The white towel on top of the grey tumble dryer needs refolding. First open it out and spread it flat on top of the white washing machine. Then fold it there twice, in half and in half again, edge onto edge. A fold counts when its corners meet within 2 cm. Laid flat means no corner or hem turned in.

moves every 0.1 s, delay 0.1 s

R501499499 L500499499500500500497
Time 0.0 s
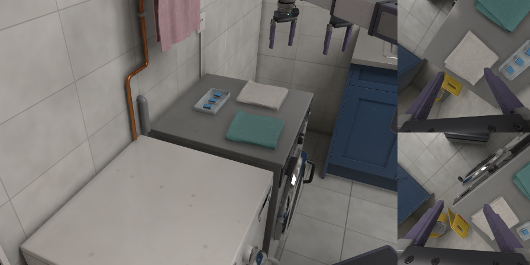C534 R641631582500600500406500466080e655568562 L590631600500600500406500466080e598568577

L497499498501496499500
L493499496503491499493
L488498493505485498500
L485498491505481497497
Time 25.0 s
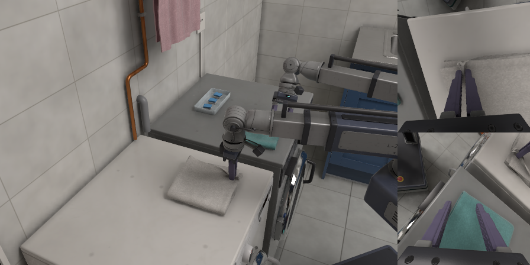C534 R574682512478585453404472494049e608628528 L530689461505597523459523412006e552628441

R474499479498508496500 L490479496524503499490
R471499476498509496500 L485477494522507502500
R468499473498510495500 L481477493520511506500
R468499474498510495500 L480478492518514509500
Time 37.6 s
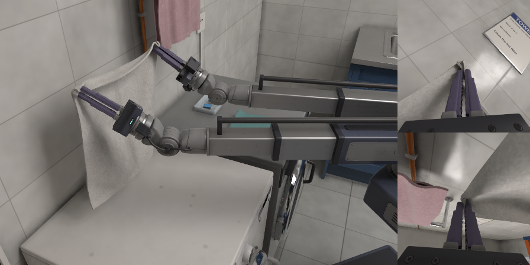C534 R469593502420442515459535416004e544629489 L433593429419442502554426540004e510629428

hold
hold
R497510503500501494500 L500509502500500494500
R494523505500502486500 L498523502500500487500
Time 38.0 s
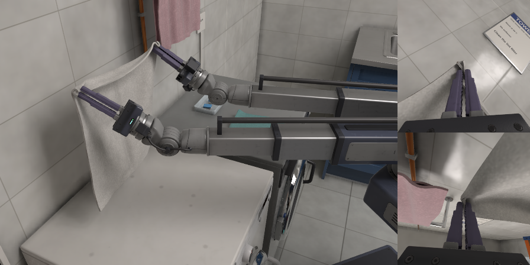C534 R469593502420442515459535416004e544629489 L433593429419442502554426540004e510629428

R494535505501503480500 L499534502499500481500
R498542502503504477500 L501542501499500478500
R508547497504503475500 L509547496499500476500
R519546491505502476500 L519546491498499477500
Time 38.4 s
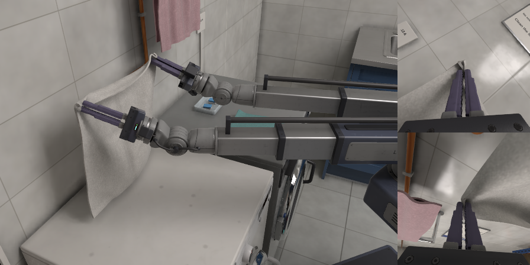C534 R467608504407467517467548418004e551629488 L433608429406466502532414540004e519629428

R531539484508501479500 L531538482497497481500
R537530479511501483500 L537530476497496485500
R532524484507500487500 L532525482498497488500
R523522492502500489500 L523522493499498489500
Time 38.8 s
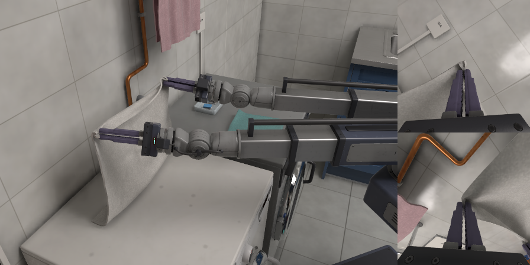C534 R479623497402491517481564426004e567629482 L445623422400490499508410544004e534629423

R517522497499500489500 L517522498500499490500
R518523497498500489500 L517522500500500490500
R520523495500500489500 L519523498499500489500
R526529489507498485500 L525529489498499486500
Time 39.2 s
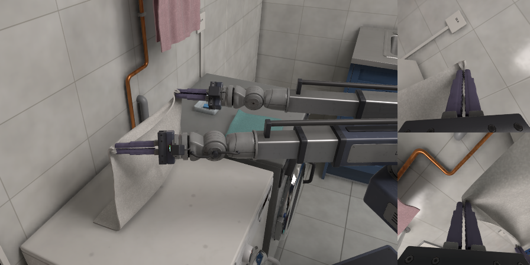C534 R487633495402505516491565425004e574629481 L453632421400505498495410544003e541629423

R530534483514496481500 L531534480498498483500
R533536481517494479500 L534536479498497482500
R532535484516493480500 L532535482498497483500
R531534486515493480500 L530533485498497483500
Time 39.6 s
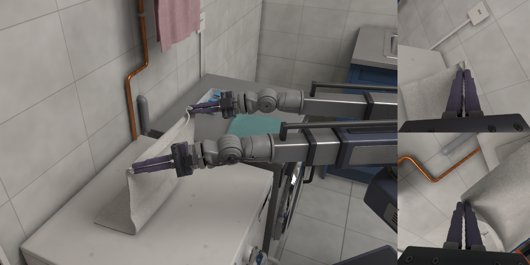C534 R497644489404524515510577437004e582629477 L463644415403524496477414546003e549629420

R530532487515492481500 L530532486498498483500
R530532487514490481500 L530532486498498483500
R529532488512488481500 L529530486499499483500
R528532488509486481500 L528529487499499484500
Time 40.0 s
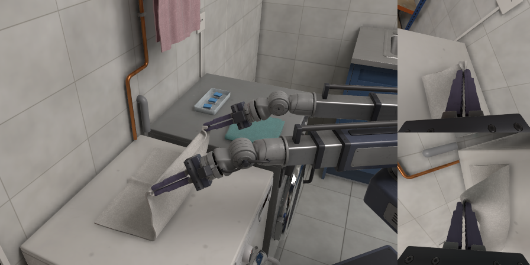C534 R510658484412546511537582457004e590629474 L475658409411545492456423547003e556629417

R527530488506484482500 L526527488499498484500
R526528489503482483500 L525525489499498485500
R526525490501480483500 L525523489500499485500
R525522490501479485500 L525522489500499485500
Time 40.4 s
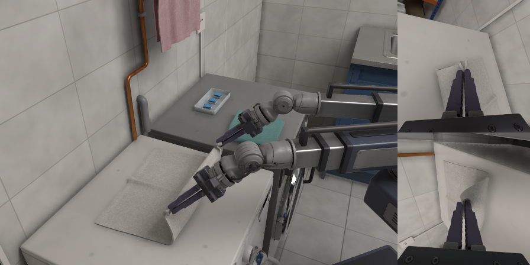C534 R521670479425566499564573476004e593629476 L486669404424564490440435546003e559629414

R525520489502479486500 L525522489500499485500
R525519489505480487500 L525521488500499484500
R525518489508480487500 L525521488501499483500
R525517489511481487500 L524519489501499483500
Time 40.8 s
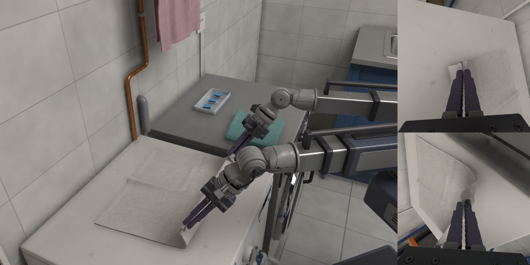C534 R531679474442579482581559499004e592629481 L496678399439578490427449545003e560629410

R524517490512482487500 L523518490501500483500
R523516491512482487500 L523516490501500483500
R522514491511482486500 L522514490502500483500
R521512491511483485500 L521511491502499483500
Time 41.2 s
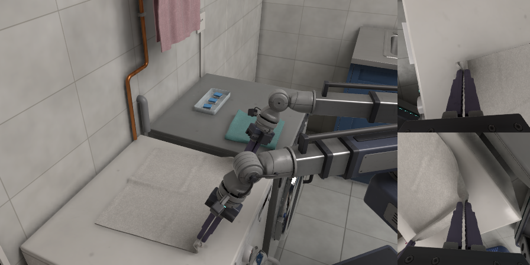C534 R541687469464592484586539533004e588629475 L507687395462592492416469544003e555629404

R520510492510484485500 L520509491502499484500
R516507493507487487500 L516506493502500487500
R511503496505490490540 L511503495502500490540
R506501499503495495540 L506500498501500494540
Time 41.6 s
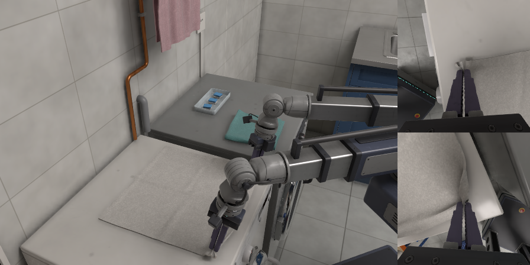C534 R548691466483598490583520553004e584629470 L514690391480598495411484543003e551629401

R503499500501498498540 L502499500500500498540
R502499500500500499540 L501498501500500500540
R501499500500500500540 L501498501500500500540
L501498501500500500533
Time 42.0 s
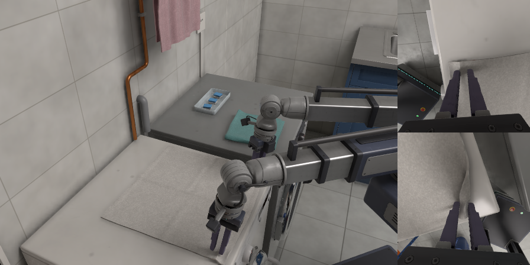C534 R550691465489599492581514557025e582629469 L515691391485599496410487542023e549629399

R500499501
L500498501
hold
hold
